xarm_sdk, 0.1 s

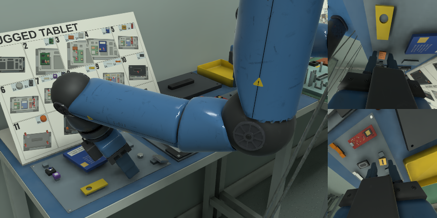R 487 -271 35, 0 0 -100, 95 -31 0, 34. L 371 243 26, 0 -46 -89, 99 -12 6, 32. Base. Camera -173 591 487, 69 -57 -45, -64 -77 0
right.set_servo_cartesian([486.6, -271.1, 35.2, -179.9, 0.1, 72.2])
right.set_gripper_position(310)
left.set_servo_cartesian([371.2, 243.2, 25.9, 176.1, 27.0, 81.2])
left.set_gripper_position(287)
base.move(0.0, 0.0, 0.0)

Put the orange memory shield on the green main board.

right.set_servo_cartesian([486.8, -271.2, 35.4, -179.9, 0.1, 72.2])
left.set_servo_cartesian([371.2, 241.5, 22.4, 176.0, 26.9, 81.2])
base.move(0.0, -0.1, 0.0)
